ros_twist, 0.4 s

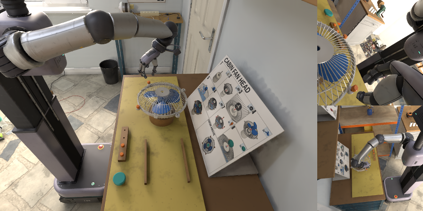R 480 4 187, 0 0 -100, -93 -36 0, 24, tips 13 21 104, 20 58 105, 5 57 105, -8 33 55. Base. Camera 484 -657 630, 4 72 -69, 100 -5 1

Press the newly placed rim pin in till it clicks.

twist: {linear: {x: 0.001, y: 0.000, z: -0.024}, angular: {x: 0.00, y: 0.00, z: -0.03}}
gripper: {position: 0.025}
thumb: {thumb_x: 0.000, thumb_y: 0.000, thumb_z: 0.000}
index: {index_x: 0.000, index_y: 0.000, index_z: 0.000}
middle: {middle_x: 0.000, middle_y: 0.000, middle_z: 0.000}
ring: {ring_x: 0.000, ring_y: 0.000, ring_z: 0.000}
cmd_vel: {linear: {x: 0.000, y: 0.000}, angular: {z: 0.000}}
